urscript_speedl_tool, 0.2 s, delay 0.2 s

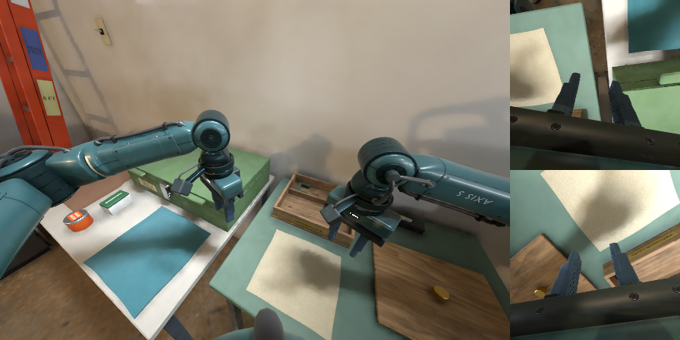R 195 344 220, 0 100 0, -64 0 77, 40. L -77 322 292, 0 100 0, -64 0 77, 41. Base. Camera 482, 0 56 83, 100 0 0

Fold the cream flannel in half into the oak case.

speedl(in_tool([0.020, -0.025, 0.040, 0.01, -0.01, 1.08]), a=5) # right
rq_move(161) # right
speedl(in_tool([-0.086, -0.070, 0.011, 0.00, 0.00, 1.04]), a=5) # left
rq_move(161) # left
set_base([0.000, 0.000, 0.00])
